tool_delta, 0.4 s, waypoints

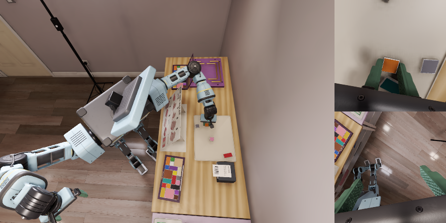R -438 780 42, 0 100 0, -73 0 -69, 110. L 212 1289 632, 0 100 -1, -99 0 10, 29. Base. Camera 1310, -6 86 51, 100 7 0

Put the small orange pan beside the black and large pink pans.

L497500486500500500495 B500500500
